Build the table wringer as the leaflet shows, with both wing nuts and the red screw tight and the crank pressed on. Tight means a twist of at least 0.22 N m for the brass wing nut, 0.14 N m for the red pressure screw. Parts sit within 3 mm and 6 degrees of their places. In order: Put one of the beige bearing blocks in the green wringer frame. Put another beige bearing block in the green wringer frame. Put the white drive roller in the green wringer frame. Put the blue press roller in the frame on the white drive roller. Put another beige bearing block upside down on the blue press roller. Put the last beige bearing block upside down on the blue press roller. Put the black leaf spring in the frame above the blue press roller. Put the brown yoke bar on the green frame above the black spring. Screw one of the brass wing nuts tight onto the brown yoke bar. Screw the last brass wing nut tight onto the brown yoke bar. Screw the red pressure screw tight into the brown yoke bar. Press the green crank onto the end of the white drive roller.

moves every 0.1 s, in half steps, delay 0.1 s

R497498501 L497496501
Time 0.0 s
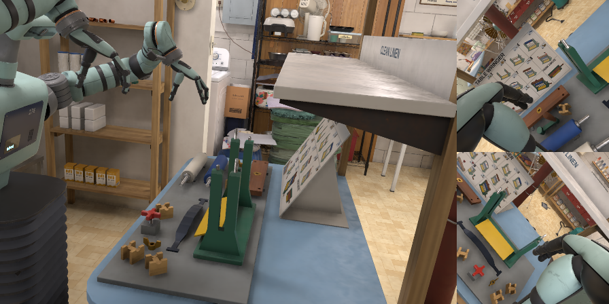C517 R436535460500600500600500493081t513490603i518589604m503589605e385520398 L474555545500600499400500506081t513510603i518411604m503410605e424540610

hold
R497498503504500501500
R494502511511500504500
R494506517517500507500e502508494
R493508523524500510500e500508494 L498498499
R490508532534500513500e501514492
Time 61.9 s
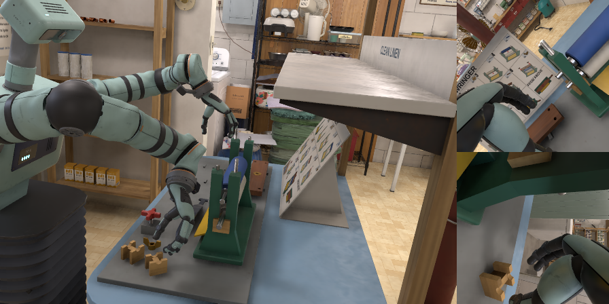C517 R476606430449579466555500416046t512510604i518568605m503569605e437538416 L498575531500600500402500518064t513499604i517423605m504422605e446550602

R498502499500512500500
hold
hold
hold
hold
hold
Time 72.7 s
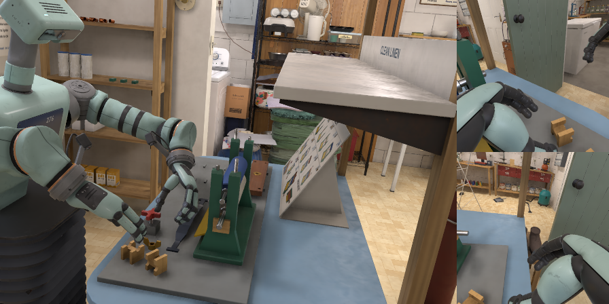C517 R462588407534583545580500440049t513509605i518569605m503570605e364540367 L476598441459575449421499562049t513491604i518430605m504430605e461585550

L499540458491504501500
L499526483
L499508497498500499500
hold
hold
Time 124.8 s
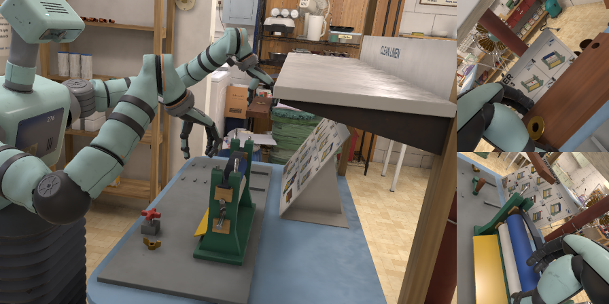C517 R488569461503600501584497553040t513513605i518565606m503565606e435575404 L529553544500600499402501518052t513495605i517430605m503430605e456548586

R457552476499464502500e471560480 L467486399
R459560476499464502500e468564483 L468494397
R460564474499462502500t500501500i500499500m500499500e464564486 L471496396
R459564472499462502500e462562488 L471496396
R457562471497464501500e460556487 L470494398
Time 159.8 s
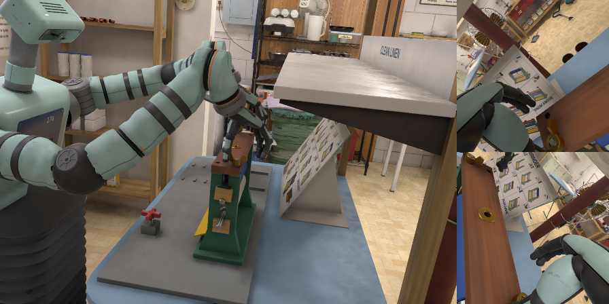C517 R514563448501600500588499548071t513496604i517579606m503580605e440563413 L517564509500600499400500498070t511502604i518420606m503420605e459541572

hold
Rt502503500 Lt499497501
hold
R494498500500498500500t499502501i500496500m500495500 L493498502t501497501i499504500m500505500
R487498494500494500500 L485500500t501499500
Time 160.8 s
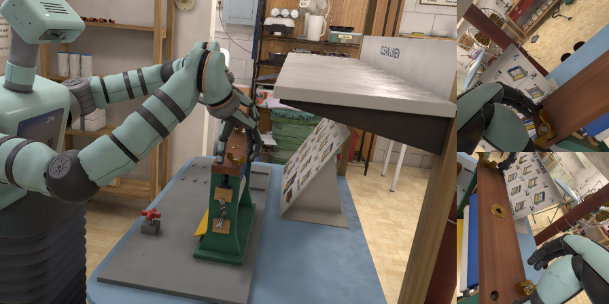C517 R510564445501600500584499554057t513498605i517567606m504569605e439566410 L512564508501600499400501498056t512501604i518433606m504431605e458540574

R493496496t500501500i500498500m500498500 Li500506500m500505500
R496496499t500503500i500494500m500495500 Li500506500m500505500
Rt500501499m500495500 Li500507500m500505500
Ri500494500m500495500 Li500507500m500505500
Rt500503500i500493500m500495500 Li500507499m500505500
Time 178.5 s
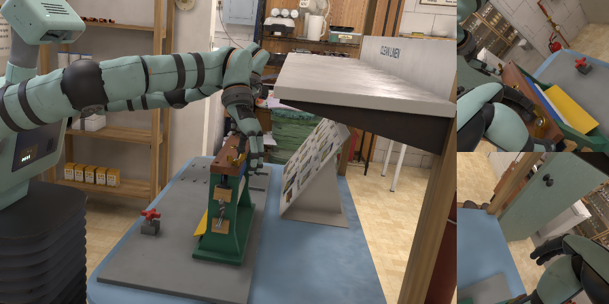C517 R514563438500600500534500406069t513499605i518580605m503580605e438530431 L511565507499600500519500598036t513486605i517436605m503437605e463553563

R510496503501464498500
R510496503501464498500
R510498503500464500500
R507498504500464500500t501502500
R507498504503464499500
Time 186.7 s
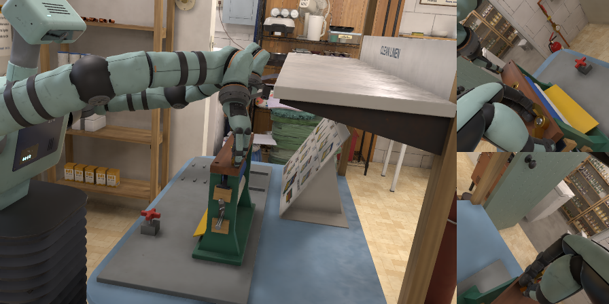C517 R510564445501600499508499400001t504529603i516531599m506553607e438529439 L511565508499600500519500598036t513486605i517436605m503437605e463553563

hold
hold
R489498494502490501500t512514496i500499499m499491497
R489498494501474503500t500501500i500500499m500499500
R490496497503472503500t500499500i500501500m500501500
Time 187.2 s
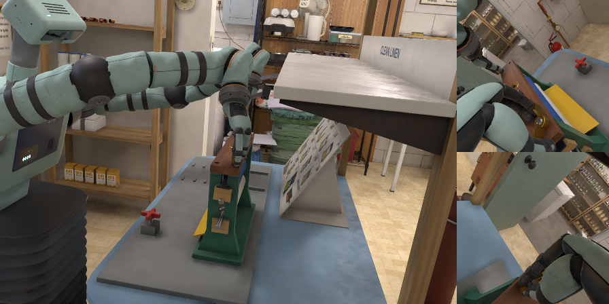C517 R510564445501600498512498401001t505529603i516531600m505553607e437528437 L511565508499600500519500598036t513486605i517436605m503437605e463553563

R490498497504478501500t499499500i500502500m500502500
R490498497502488501500t500499500i500502500m500503500
Rt500498499i500503500m500504500
Rt503492500i499519504m500508499
Rt506487500i500528504m499513498
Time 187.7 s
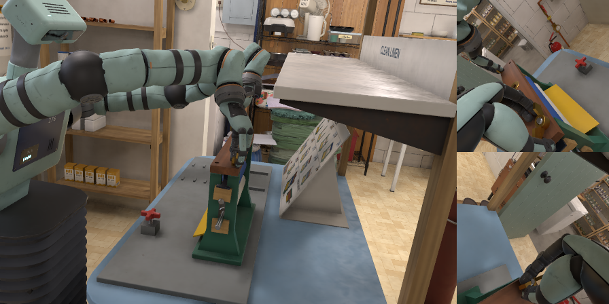C517 R510564445500600499528499404006t504526603i516533599m505556607e436526432 L512565508499600500519500598037t513486605i517436605m503437605e463553563

Rt506490501i500536504 Li501501501
Rt505495501i501539504m499503499
Ri502532501m499498500
R497496497502496501500i501503501 L497492497500496500500
R497486503500490500500i500490502 L499478504500486500500i499500499
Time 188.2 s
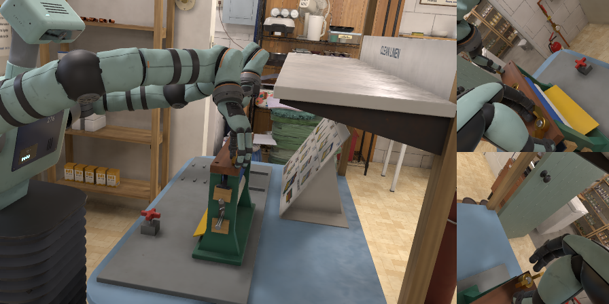C517 R509564444500600499528499404043t511514604i517575603m504566605e436526431 L511565507499600500519500598036t513486605i518437606m503437605e463553563

R497474503500484500500i500487502m500499500 L495464503500476500500i499499499m500499500
R493468502500480500500 L482458492500470500500
R492466499500480500500 L468462477500468500500t500502500i500497500m500497500
R494470498500482500500 L446482453498468499500
R497478497502486501500t501500500 L431508440498470499500t500503500i500497500m500497500
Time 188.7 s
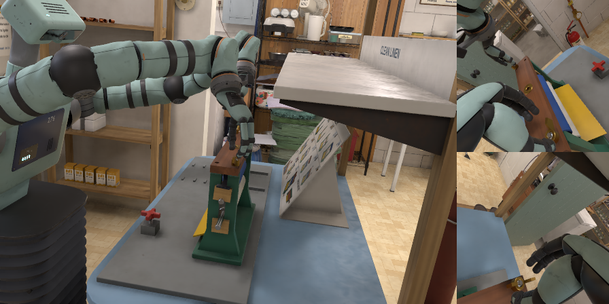C517 R509558444500600499542499409037t512515604i518564605m504564605e434524428 L508557505499600500497500600038t513486605i517436605m503435605e462550567

L429532439500474500500
R497496501 L431546442500476500500t500503500i500498500m500498500
L432560444499478502500
L433566447497478501500i500498500
L433566447497478501500m500499500
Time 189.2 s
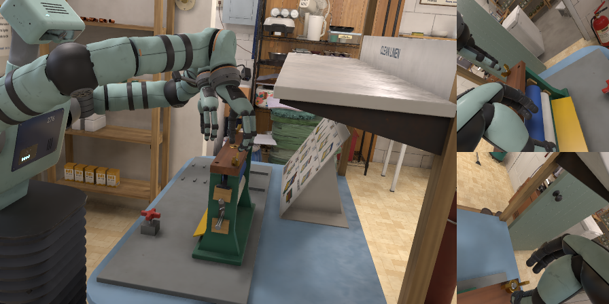C517 R509555444500600500548500412037t513515604i518564605m504564605e434523427 L489567489500600500471500596045t513489605i518432605m503432605e461555572

L432564442500480500500t500501500i500498500m500498500e507530471
L434564443500480500500
L436564446499478502500t500502500
L437564448499478502500i500499500
L443560454498480499500
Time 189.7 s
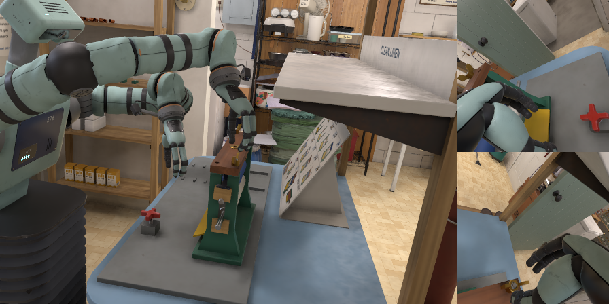C517 R509555444500600500547500412037t513515604i518564605m504564605e433523427 L473584475500600500453500588048t513490605i518430605m503430605e463562565

L459558470498488499500
L477550486500494500500
L491526495
L496506501
L497498501
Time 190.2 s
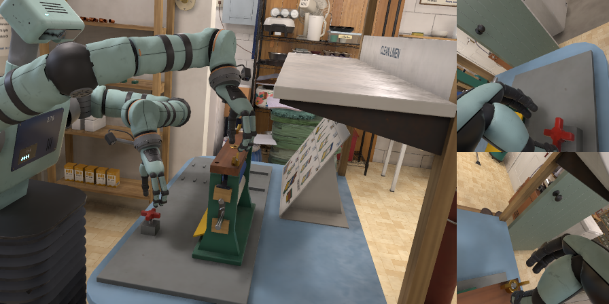C517 R509555444500600500547500412037t513515604i518564605m504564605e434523427 L463600467500600500442500581049t513492605i518430605m503430605e464567558

hold
hold
hold
R500498500
hold
hold
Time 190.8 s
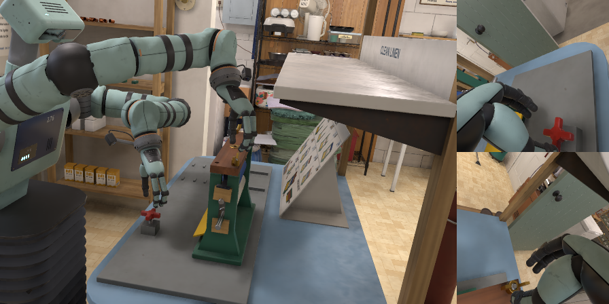C517 R509555444500600500547500412037t513515604i518564605m504564605e434523427 L463600467500600499442500582049t513492605i518430605m503430605e464568558

hold
L496516499
L497534497
L497536497498502499500
L498530499
L498524499
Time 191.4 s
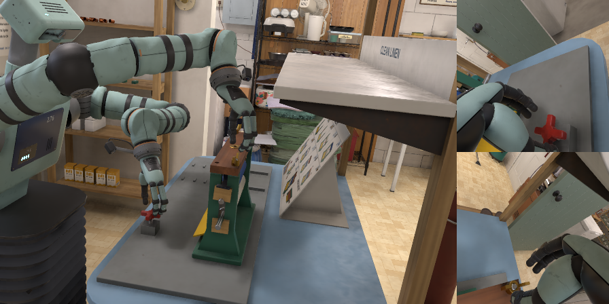C517 R509555444500600500547500412037t513515604i518564605m504564605e434523427 L462606466500600499443501582049t513492605i518430605m503430605e463572558

L498518499
L498510499
hold
hold
Lt500498500i500503500m500503500
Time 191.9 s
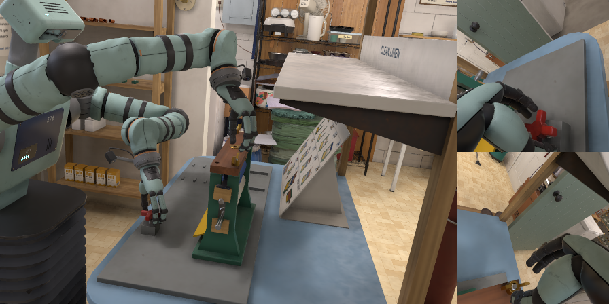C517 R509555444500600500547500412037t513515604i518564605m504564605e434523427 L463611466500600499443501582049t513492605i518430605m503430605e463576558

Lt500495500i500505500m500505500
Li500505500
Lt500495500i500505500m500505500
Lt500496500i500505500m500505500
Lt500496500i500505500m500505500
Lt500496500i500505500m500505500
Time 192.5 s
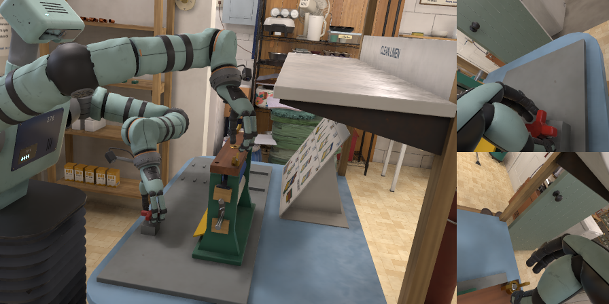C517 R509555444500600500547500412037t513515604i518564605m504564605e434523427 L463611466500600499443501582035t513485605i518437605m503438605e463576558

Lt500496500i500504500m500505500
Lt500495500i500504500m500505500
Lt500495500i500504500m500505500
L497494501t500495500i500504500m500505500
L497478501t500498499i500501500m501500500
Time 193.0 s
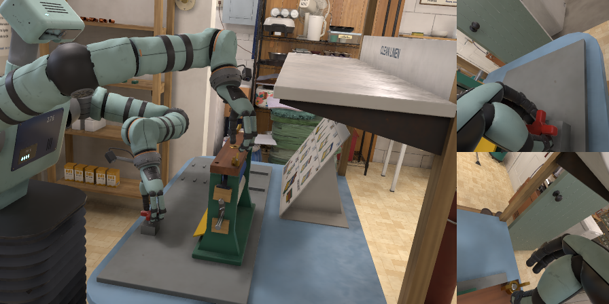C517 R509555444500600500547500412037t513515604i518564605m504564605e434523427 L463611466500600499443501582024t513480605i517443605m503444605e463576558

L497460501t500492498i500504499m500501499
L497452501t501485496i500507498m500503498
L496454499t501483495i500510497m500506498
L496472499m500506498
L497488501i500510497m500507498
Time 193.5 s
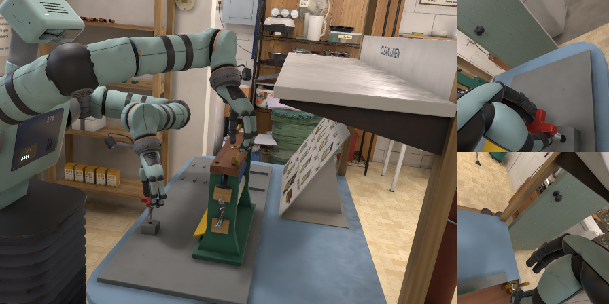C517 R509555444500600500547500412037t513515604i518564605m504564605e434523427 L462602466500600499443501582021t513478604i517444605m503444605e463569558

hold
hold
R474496475500494500500 L510480501500490500500
R448494447500488500500 L522460503500478500500
R431496427501484498500 L528448505500470500500e502464492
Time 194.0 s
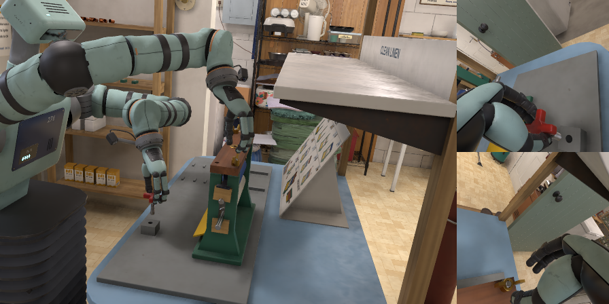C517 R506555441500600500550500414037t513515604i518564605m504564605e432522423 L465598467500600498438501579020t513478604i517445605m504444605e464567557

R426504417500482500500e439496388 L532444506500466500500
R424514417499482502500 L537444508500466500500
R425518419499482502500 L539442510501466498500
R426522424499482502500 L537444510501464498500
R427522426501482503500 L535442509500464500500
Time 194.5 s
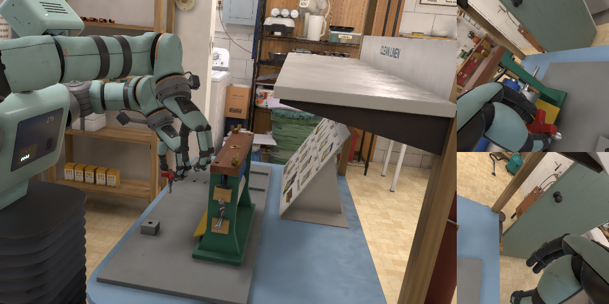C517 R486559418501600499564499424037t513515604i518564605m504564605e414522393 L475584468500600499416501555020t513478604i517445605m504444605e463553555

R430524425501482503500 L535440509500466500500
R432522425499482502500 L537440510501466498500
R441518437499484502500 L536442512501464498500
R454512454499488502500 L534440511500464500500
R474504477 L534440511500466500500
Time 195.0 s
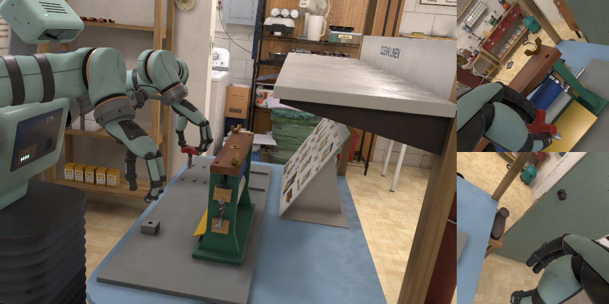C517 R470565400501600500575499434037t513515604i518564605m504564605e390531373 L484570470500600499404501527020t513478604i517445605m504445605e460538551

L536440512501466498500
L538442512501464498500
L537446510501464498500
L537456510501464498500
R496496501 L537466510499466497500
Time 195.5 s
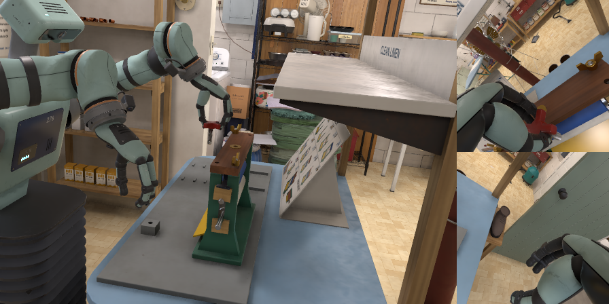C517 R467566397500600500577500436037t513515604i518564605m504564605e386532371 L495554472500600499400500493020t513478604i517445605m504445605e455526542

L536476512499466497500
L536486514501466498500
L534492511501466498500
L530498510500466500500
L522512509501474498500
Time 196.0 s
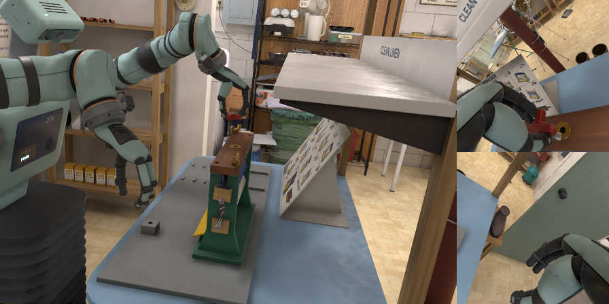C517 R467566397500600500577500436037t513515604i518564605m504564605e386532371 L507549475500600499410500457020t513478604i517445605m504445605e450524530

L513522506501484498500
L505516504501492498500
hold
hold
L496498505t501485496m500507497
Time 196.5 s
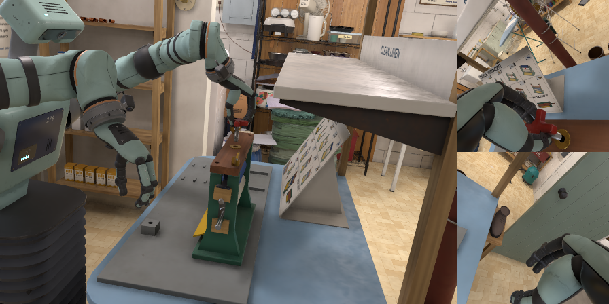C517 R467566397500600500577500436037t513515604i518564605m504564605e386532371 L510552475501600500415501447020t513478604i517445605m504445605e449527524

hold
hold
hold
R499496504
R500496506 L496498505
hold
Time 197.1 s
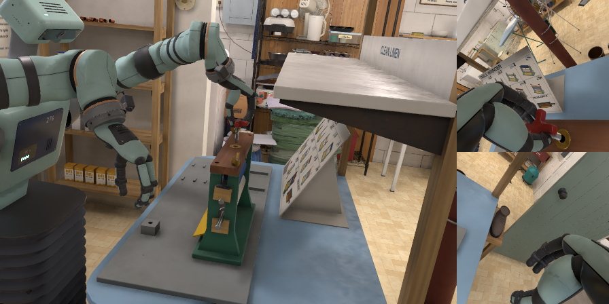C517 R467566397500600500577500436037t513515604i518564605m504564605e386532371 L511553475501600500415501447020t513478604i517445605m504445605e449527524

hold
hold
L495504503
L493510502503500499500
hold
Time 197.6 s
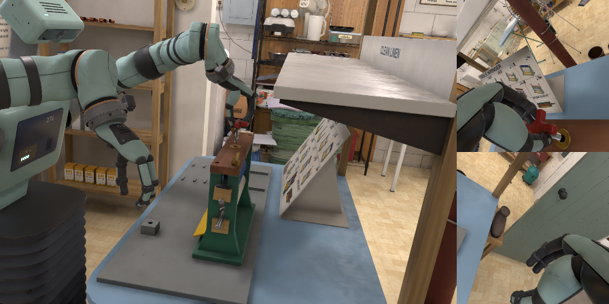C517 R467566397500600500577500436037t513515604i518564605m504564605e386532372 L511553475501600500415501447020t513478604i517445605m504445605e450527525

hold
hold
hold
L496502505501500498500
L496506505
L497506503
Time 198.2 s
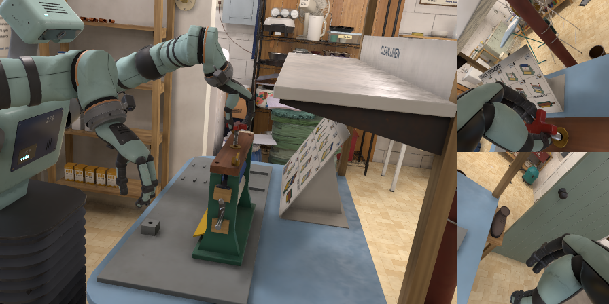C517 R467566397500600500577500436037t513515604i518564605m504564605e386532372 L510555475503600501415503447020t513478604i517445605m504445605e450527525

L497504503
hold
hold
hold
L497504503
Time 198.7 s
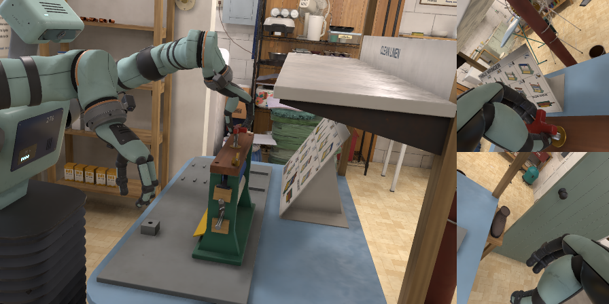C517 R467566397500600500577500436037t513515604i518564605m504564605e386532372 L510556475503600501415503447020t513478604i517445605m504445605e450528526

L497508503500502500500
L497504503500516500500
L496500501500532500500
L496500501500538500500
R497496501 L496500501500538500500
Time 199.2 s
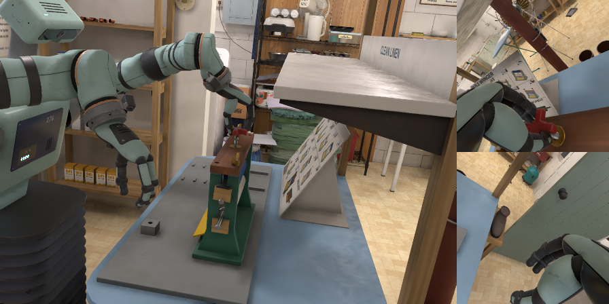C517 R467566397500600500577500436037t513515604i518564605m504564605e386532372 L510558475503600501408503461020t514477604i517445605m504445605e453528530

L496498501500540500500
L496498501500540500500
L496498501500538500500
L496498501499536502500t500490498i500507498m500506498
L493496502497522503500t500496499i500503499m500502499
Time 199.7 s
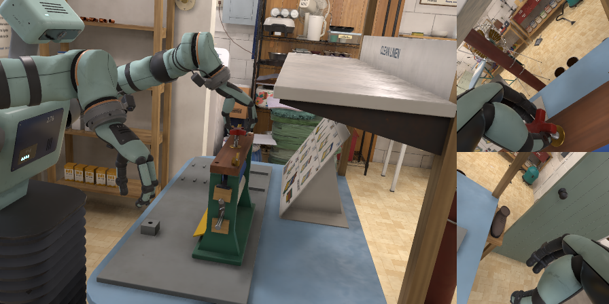C517 R467566397500600500577500436037t513515604i518564605m504564605e386532371 L510558475503600501400503497020t514477604i517445605m504444605e457531541

L489494503496508505500t500501500i500499500m500499500
L495494503t500502500i500499500m500499500
L501494503t500501500i500501500m500501500
L508496502t500501500i500501500m500500499
L511498504t500503500i500499500m500498500
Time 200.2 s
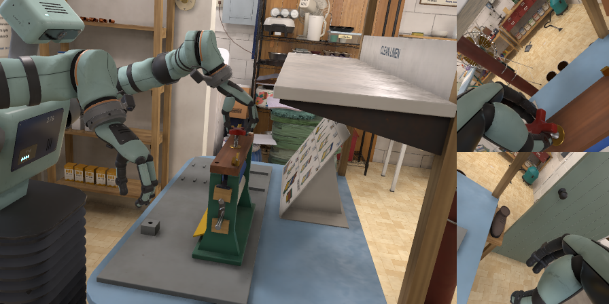C517 R467566397500600500577500436037t513515604i518564605m504564605e386532371 L510557475501600499400501504024t514479604i517442605m504443605e458532544

L511498504t500509500i501491500m500491500
L511498504t499514499i501486500m500486500
L511498504t499519499i501483500m500483500
L511498506t499520498i500486500m500485500
L507496517t499510500i500491500
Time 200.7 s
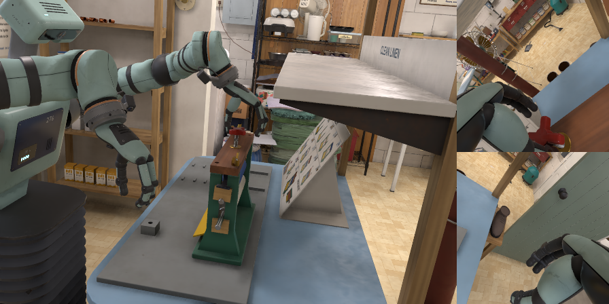C517 R467566397500600500577500436037t513515604i518564605m504564605e386532372 L514557475500600499400501504059t513498604i518426606m504426605e458533542

L504496527500498500500t500501500
L513498525t500496501
L523498520500498500500t499495501
L526498511500498500500t498495501
L527500502500498500500t499494501
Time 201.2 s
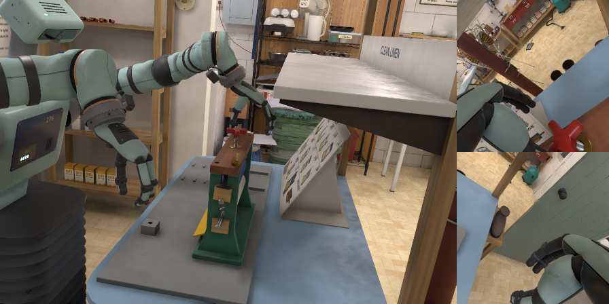C517 R467566397500600500577500436037t513515604i518564605m504564605e386532371 L518557480500600499400500502072t513505604i518420606m504420605e458534543

L525500493
L521498486499498497500t500495501
L514496477499496497500t501495501
L505496472t502496500
L490498474501498498500
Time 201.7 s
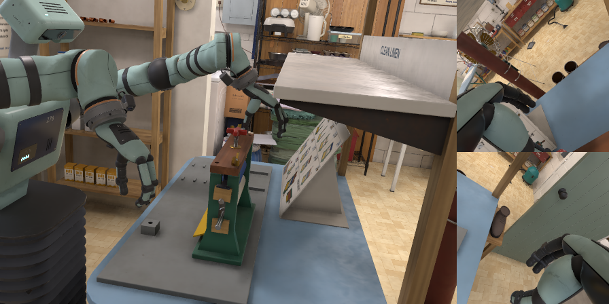C517 R467566397500600500577500436037t513515604i518564605m504564605e386532371 L525558476500600499400500500067t510499605i518420606m504420605e457535533

L478498476501498498500t503500500
L473496485500496500500t503502500
L469498492t503503500
L466498502500498500500t502504500
L467498510t501505500
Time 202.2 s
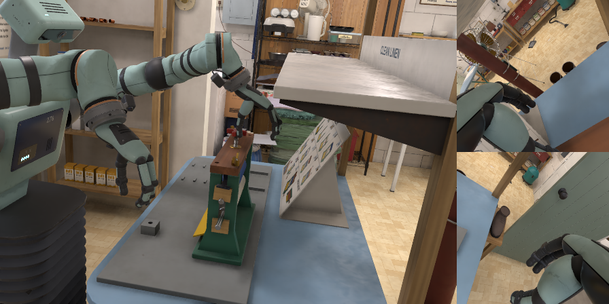C517 R467566397500600500577500436037t513515604i518564605m504564605e386532372 L520558471500600499400500498064t513496605i518420606m504420605e455535530

L472498521500498500500t500506499
L476498528t499506499
L485498533499498502500t498505499
L497498535499498502500t497504499
L509498532500498500500
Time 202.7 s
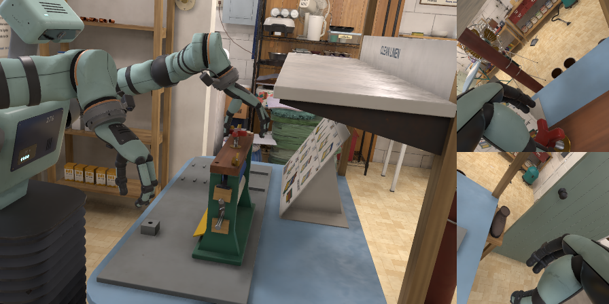C517 R467566397500600500577500436037t513515604i518564605m504564605e386532371 L514558476501600499400501496070t515503604i518420606m504420605e458534540

L518500529500498500500t496500500
L523500520
L526498511500498500500t496497500
L527498500t497496501
L526498492500498500500t498495501
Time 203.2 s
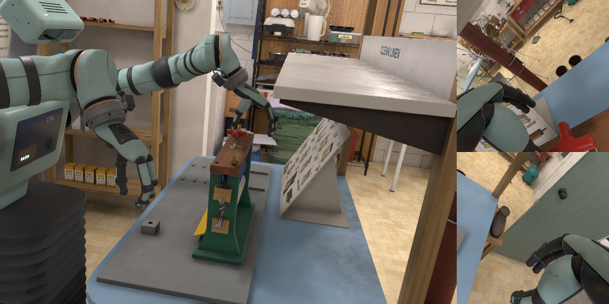C517 R467566397500600500577500436037t513515604i518564605m504564605e386532371 L520559481500600499400500494073t511506604i518420606m504420605e458535542

L520498483t500494501
L514498477501498498500t502494501
L502498473499496497500t503495501
L490498474t504497501
L480496477501498498500t504498500
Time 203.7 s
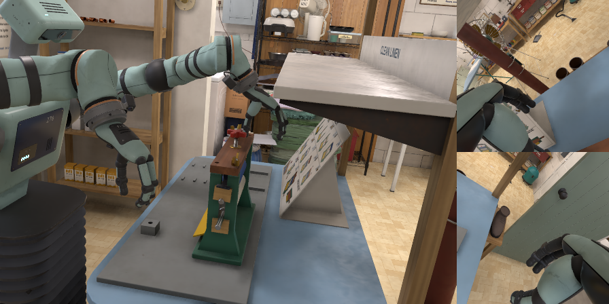C517 R467566397500600500577500436037t513515604i518564605m504564605e386532372 L525559476500600499400500492067t509500604i518420606m504420605e456536530

L472496483t505501500
L468498496500498500500
L467500504500496500500t503505500
L477498505t502505499
Lt500506499
